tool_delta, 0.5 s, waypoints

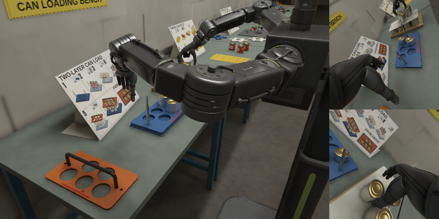R 119 399 1229, 0 100 0, -97 1 25, 66, tips 13 0 105, 20 79 106, 5 79 106, -8 34 55, -18 33 50. L -116 346 745, 0 100 0, 20 0 -98, 81, tips 13 10 103, 18 -89 104, 3 -90 105, -11 -90 102, -24 -88 86. Base. Camera 587, 0 49 87, 100 1 0

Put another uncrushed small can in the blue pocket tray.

R501500535499500500499t500500500i500500500m500500500r500500499l500500500 L500500500 B500500500
